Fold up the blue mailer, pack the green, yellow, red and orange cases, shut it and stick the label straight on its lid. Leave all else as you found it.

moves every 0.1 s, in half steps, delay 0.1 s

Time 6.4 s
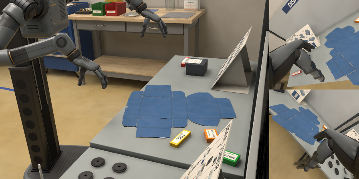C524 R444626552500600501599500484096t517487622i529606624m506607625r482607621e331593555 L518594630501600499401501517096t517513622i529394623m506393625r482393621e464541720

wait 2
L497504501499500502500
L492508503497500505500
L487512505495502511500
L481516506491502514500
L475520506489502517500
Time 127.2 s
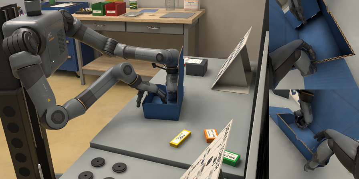C524 R509657558507599510599492509096t517486621i529607623m506607624r482610620e413637498 L536670592502595532495468595000t514469609i524455604m506455563r486457556e459612642

L500508500
Rr500499500
hold
R494500499500496500500r500498501 L497516501503500504500
R482498496499490502500r500498501 L494530504505502504500
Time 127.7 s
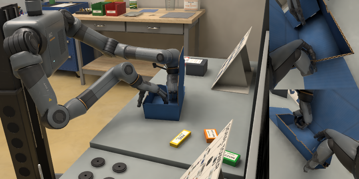C524 R509657558507599510599492509096t517485621i529608623m506608624r482611620e413637498 L536670592502594533495467594000t514469609i524455604m506455563r486457556e460612642

R482500496498490504500r500497501 L493534505505502504500
Rr500496501
hold
Rr500496501
Rt500501500r500496501
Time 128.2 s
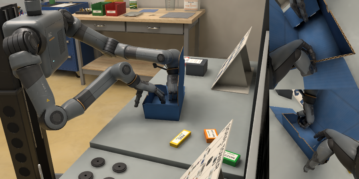C524 R506657558506599510599493514096t517485621i529608623m506608624r482610620e412637496 L536670592502594534496467594000t514470609i524456603m506455563r486457556e460612640

R502502496499492502500t500506502i499495502m500495501r501492501 L492534507
R498500490496478503500t500510502i499490502m500490501r501488501 L492536507
R495498482493466505500t500505502i500497501m500499501r500495501
R493500477490454506500t500523504i499489503m500492501r500496501
R497502474491446505500t501537501i499480503m500488500r500495500
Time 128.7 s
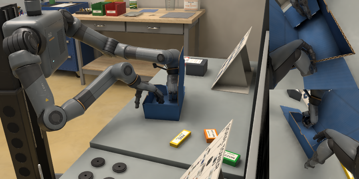C524 R504656554502600505592496539088t517496624i528600625m506602625r482603621e413634488 L536670592502594533495467594000t514470609i524456603m506455563r486457556e460612640

R500502473492442503500t502538499i498478502m500486499
R508502470492442503500t502526496i499485500
R517504468497444501500t499484498i500499497m500490500r501488501
R532504467500446500500t497472498i501508498m500495500r501489501
R544502464499450502500t496462497i501515498m500503500r500497500
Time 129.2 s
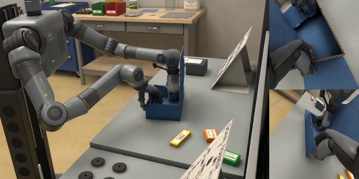C524 R504656547500600501563499578045t520522624i526580626m506587625r483592621e418626478 L536670592502594533495467594000t514470609i524456603m506455563r486457556e460612640

R552502465499454502500t497473497i502516499m500512500r499508500 L494536508
R558502468500460500500t499490500m500512500r499509500
R556500476502470501500t500501501m500509500r499507500
R548500483501480503500i500501500
R533502492500488500500r500500499
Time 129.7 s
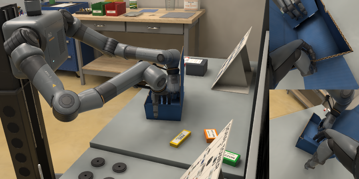C524 R517656539500600501531499595089t516494623i528598624m506601625r483599621e432616477 L536670592502594533495467594000t514470609i524456603m506455563r486457556e460612640

Rm500499500r500498500
R507504499m500497500
Ri500499501
Rm500497500
R506504501t500503500m500499500r500498500
R520506514497498501500t500506500i500501500m500501500r500495500 L494528508
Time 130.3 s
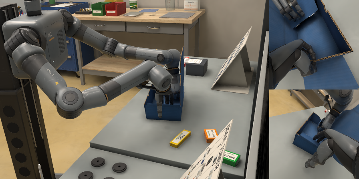C524 R519656538500600501527499596087t517496623i528598625m506599624r483598621e435614479 L536670592502594533495467594000t514470609i524456603m506455563r486457556e460612640

R533508529496494503500t500506500m500501500 L494520508
R527510531t500506500r500495500 L494518508
R513510524t500506500r500501500
R503510512t500506500
R502510505t500506500r500502500
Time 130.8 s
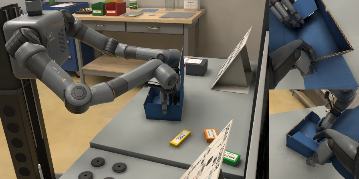C524 R524657544499600499524501597078t517505623i528599625m506600624r483593621e441612484 L536670592501594534496466594000t514470609i524455604m506455563r486457556e460612641

R502510501t500505500
R501510498t500505500
R500510496t500504500
R500510491t500503500
R499510488t500503500r500499500
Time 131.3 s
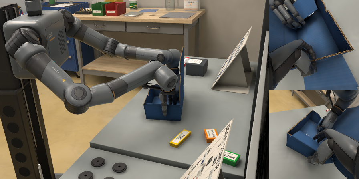C524 R524660544499600500524501597071t517512623i528599625m506600624r483597621e440613485 L536670592501594534496466594000t514470609i524455604m506455563r486457556e460612641

R499510488t500503500r500499500
R499508488
R500508487t500502500r500497501
R501506489t500502500r500497501
R501506489r500497501
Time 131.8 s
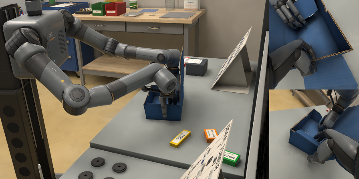C524 R524661541499600500524500597068t517515623i528599625m506600624r483601620e439613484 L536670592501594534496466594000t514470609i524455604m506455563r486457556e460612641

Rt500502500
R503502495r500497501
R503500495
Rt500502500r500497501
Rm500499500r500497501
Rm500499500
Rt500501500r500498501
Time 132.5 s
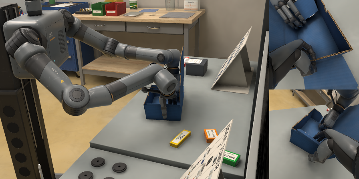C524 R523662540499600500524501597066t517519623i529601625m506602624r482603620e439613483 L536670592501594534496466594000t514470609i524455604m506455563r486457556e460612641

R504500502t500502500
R507500517
R509500527r500499500
R506502519t500501500
Rt500499500i500499500m500499500
R502500505t501517497i499489502m500494501r500497501
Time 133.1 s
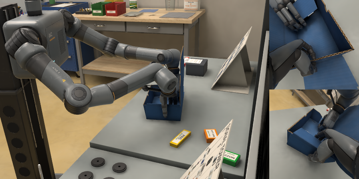C524 R524662544499600499525501597065t517518624i528600625m506601624r482602621e440613486 L536670592501594534496466594000t514470609i524456604m506455563r486457556e460612641

Rt503533490i499480502m500489500r500494501
Rt504542484i498476501m500487500r500493501 L495520506
Ri499481501r500495501
Rt505539484i499479499m500491499r500495500
R505496509
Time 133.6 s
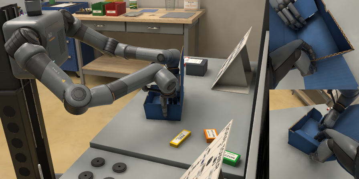C524 R524662543498600498525502597049t516526622i528591626m506591625r483597622e440613485 L536670592501594534496466594000t514470609i524456604m506455563r486457556e460612641

R505496504503498499500
R504496502i499480499r500495500
R504496502
hold
R504496502m500493500r500494501 L495520502
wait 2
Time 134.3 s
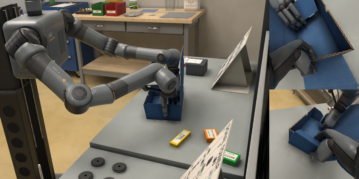C524 R524662543498600497524504597047t516526622i528591625m506590624r483596621e441613486 L536670592501594534496466594000t514470609i524456604m506455563r486457556e460612641

R502492501511500496500
R498490499513500495500
R501490498
R503492499t507536484r500494500
hold
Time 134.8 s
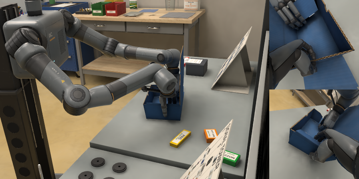C524 R523662543499600499524501597048t516527622i528592625m506590625r483597622e439614484 L535670592501594534496466594000t514470609i524456604m506455563r486457556e460612641

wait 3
Rt507535486i499477500r500493501
hold
hold
R500496500506500487500i499477500r499493501 L496522505
R499496502504502478500i499477500r499494501 L496524505
R497496501502502472500i499477500r499494501
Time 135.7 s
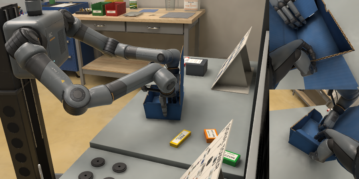C524 R524661543502600499523501597048t516527622i528593625m506590625r483598621e439614484 L535670592501594533496467594000t514470609i524456604m506455563r486457556e460612641

R497496501500502469500i499477499r499494501
R497496501499502466500i499477499m499491498r499494501
R497496501500500467500i499478499m499490498r499495500
R497496501502500468500t507535485i499478500m499489498r499496500
R499496502501502470500i499478500m499487498r499497500
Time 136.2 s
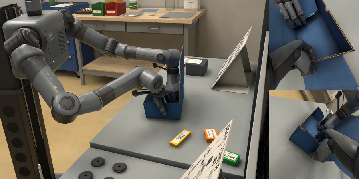C524 R523661543529596493524500597049t516527622i528592625m506593626r483595622e429619478 L535670592501594533496467594000t514470609i524456604m506455563r486457556e460612641

R499496502501500476500t508534486i499479500m499487498r500496500
R499498502502500483500
R500500500504500491500i499479500m499486499r500496500
Rt506534486i499479500m499486499r500495499
hold
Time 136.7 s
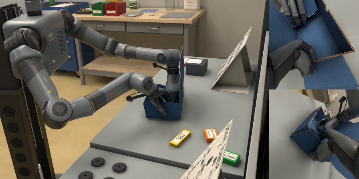C524 R523660542546588491524498597048t518528622i528591625m506594625r484590622e423622477 L535670592501594533496467594000t514470609i524456604m506455563r486457556e460612641

R501502503
Rt505533486i499478500m499488499r500504500
R501500503
Ri500503501m500492500r501492500
Ri500498501m500486500r501487501
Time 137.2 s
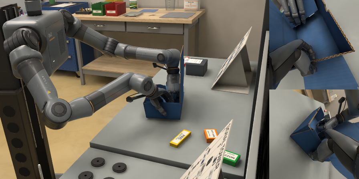C524 R523660542546588491524497597048t518528623i528592625m506593624r484589621e422622477 L535670592501594533496467594000t514470609i524456604m506455563r486457556e460612641

Ri500496502r501487501
Ri499494502m500483500r501488501
R504502506i499492502m500485499r501487499 L496526505
Ri500496501m500486499
Ri500501500m500487499r501489499
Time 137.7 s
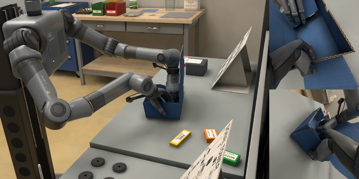C524 R523660542546588493523496597047t519529623i528596626m506591625r484580623e422622476 L535670592501594533496467594000t514470609i524456603m506455563r486457556e460612641

Ri500504499
Ri500504499
Ri501506498
Ri500503499
Ri500501500
Ri500499501
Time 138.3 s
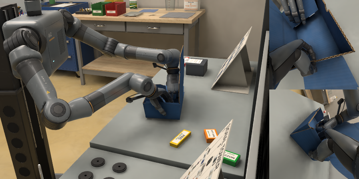C524 R523660542547588493523496597051t520530623i529602624m506591625r484580623e422622476 L535670592501594534496466594000t514470609i524456603m506455563r486457556e460612641

R505502504
R504500502501502512500
R504498500504502524500
R505496498505502531500
R506496496506502534500 L496524503
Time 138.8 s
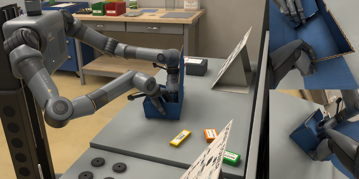C524 R523659542537593495522496597048t520531622i529601625m506590625r484581623e424621476 L535670592501594534496467594000t514470609i524456603m506455563r486457556e460612641

R506496496505504536500
R507494499505504536500
R508496502504502533500r501488499
R508498502504502529500
R506500501502502519500m500490500r501487499
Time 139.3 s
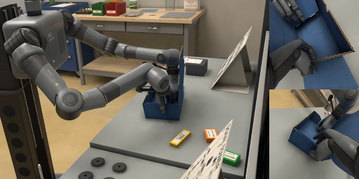C524 R522658541510600501523496597045t520533622i529601625m506587625r484581623e434615479 L535670592501594534496466594000t514470609i524456603m506455563r486457556e460612641

hold
hold
L496524503
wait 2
Rt497494502i500496500m500499499r500497498
hold
R504504502t497495501
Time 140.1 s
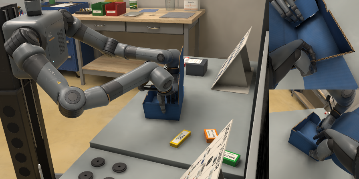C524 R522657542505600503523496597045t519530623i528598625m506586626r484580622e437614481 L535670592501594534496466594000t514470609i524456603m506455563r486457556e460612641

Ri500497499m500499499
Rt499498500i500497500
Rt500497500i500496500r500499499
Ri500495500
Rt500498500r500499500
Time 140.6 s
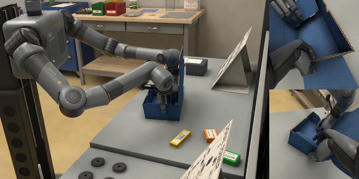C524 R522657542504600502524497597047t517525624i528593625m506585624r484580621e437614481 L535670592501594534496466594000t513470609i524456603m506455563r486457556e460612641

Rt500497500i500496500r500499500
Ri500495500r500499500
Rr500499500
Rt500498500i500496500
Rt500498500i500495500
Rt501505499i500496500m500498500
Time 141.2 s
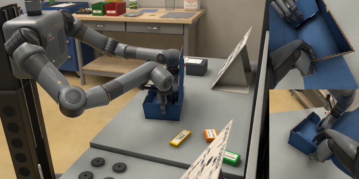C524 R522657542504600502524497597048t517521624i527586625m506585624r484580621e437614481 L535670592501594534496466594000t513470609i524456603m506455563r486457556e460612641

Ri500497500
hold
Rt500503500i500497500m500498500
Rt500502500
Rm500497500
Rt500501500i500496500
Rt500501500m500497500
R504504502501500503500
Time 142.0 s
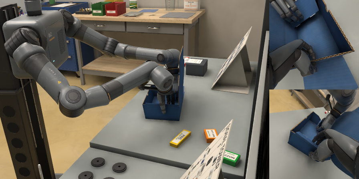C524 R522657542504600502524497597040t518528623i527584625m506584625r484580621e437614481 L535670592501594534496466594000t513470609i524456603m506455563r486457556e460612641

R505504513501500507500t500502500i500496500m500497500
R506504519501500507500r500499500
R506502516500500504500t500505499m500498500
Rt501509498r500499500
Rt501511498i500499500r500499500 L496524503
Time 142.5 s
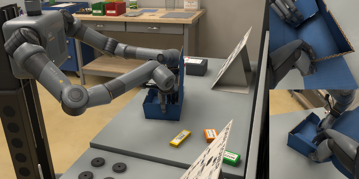C524 R523657544500600502525498597041t517523624i527581625m506581625r485579621e439613483 L535670592501594534496466594000t513470609i524456603m506455563r486457556e460612641

Rt502512497i500498500r500498500
R503504508t502513497m500499500
Rt502514497i500498500m500498500r500498500 L496524505
Rt502515497i500498500r500498500
Rt502516496i500497500
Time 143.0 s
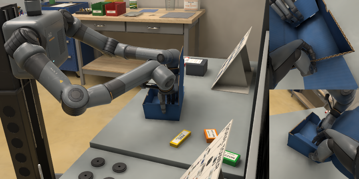C524 R523657543500600502525498597040t517524623i527580625m506581625r485577621e439613483 L535670592501594534496466594000t513470609i524456603m506455563r486457556e460612641

R504504506t502517496
R503510504t503518495i500496499m500498499
R502512501t503518495
R504512502t503518495i500495499m500497499r500498499
Rt502518495r500497499
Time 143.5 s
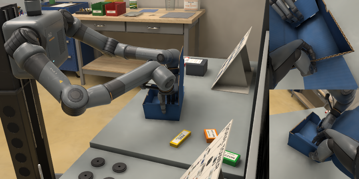C524 R522658543500600502525498597037t517527623i527579624m506581624r485577621e439613483 L535670592501594534496466594000t513470609i524456603m506455563r486457556e460612641

Ri500494500m500496500r500496499 L496524503
Rt503519495i500493500
R503510504t503520494m500495499 L496524503
Rt503521493i500492499
Rt503521493m500495499
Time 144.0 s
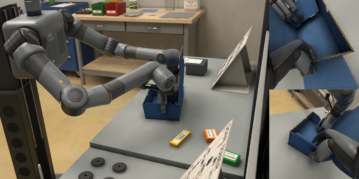C524 R522658543501600502524498597035t517528623i526579625m506580624r485577621e439613482 L535670592501594534496466594000t513470609i524456603m506455563r486457556e460612641

Rt503522493i499491499m500495499
Rt503523492m500494499r500496500
R503510504t503524492i499490499
R502510501
R503510499t504525491i499489498m500494499
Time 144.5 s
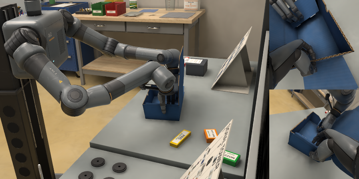C524 R522658542501600502524497597033t517529622i526578625m506580624r485577621e438613482 L535670592501594534496466594000t513470609i524456603m506455563r486457556e460612641

Rt504525491i499488498m500493499
Rt504525490i499487498r500495499
Rt504526490m500492499
Rt504527489i499487498m500492498
R503510504i499486498m500491498
Rt504528488
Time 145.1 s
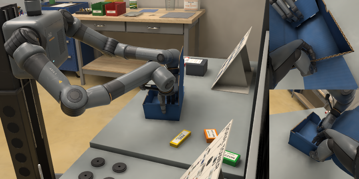C524 R522658542501600503524497597032t517531622i526578624m506580624r485577621e438613482 L535670592501594534496466594000t513470609i524456603m506455563r486457556e460612641

Rt504529488i499485497r500495499
hold
R502512501t505530487i499484497m500490498
R503514499t505531486i499484497r500495499
R503514499t505532486i499483497
hold
Rt505532485i499482497m500489498r500494499
